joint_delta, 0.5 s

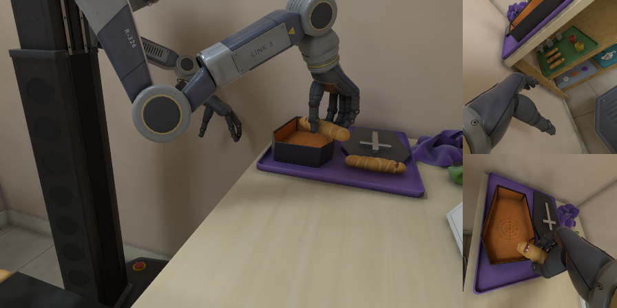R joints -3 31 -20 89 21 -89 -17, 496 -18 900, -8 -8 -99, 69 71 -12, 29, tips 15 24 124, 21 67 126, 4 68 125, -13 69 122, -28 66 109. L joints 0 -54 19 119 40 -35 -39, 209 260 762, 0 0 -100, -100 9 0, 96, tips 15 12 123, 21 -106 124, 4 -106 125, -13 -107 122, -28 -104 102. Torso joints 609. Base. Camera 423 -705 1102, -16 91 -38, 98 18 2

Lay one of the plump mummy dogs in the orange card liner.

R430479486536370499727485t501513497i499493499m500498499r500497499l500500500 B500500500
